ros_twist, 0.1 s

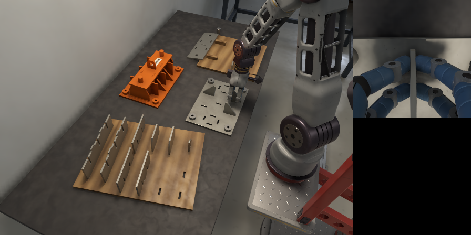R 561 -235 35, 1 3 -100, -2 100 3, 0, tips 18 -6 146, 18 9 145, -18 8 145, -18 -8 145. Base. Camera 468 618 840, 26 -60 -75, -92 -40 0

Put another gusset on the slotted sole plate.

twist: {linear: {x: 0.004, y: 0.000, z: -0.032}, angular: {x: 0.00, y: 0.00, z: 0.00}}
gripper: {position: 0.000}
thumb: {thumb_x: 0.000, thumb_y: 0.000, thumb_z: 0.000}
index: {index_x: 0.000, index_y: 0.000, index_z: 0.000}
middle: {middle_x: 0.000, middle_y: 0.000, middle_z: 0.000}
ring: {ring_x: 0.000, ring_y: 0.000, ring_z: 0.000}
cmd_vel: {linear: {x: 0.000, y: 0.000}, angular: {z: 0.00}}
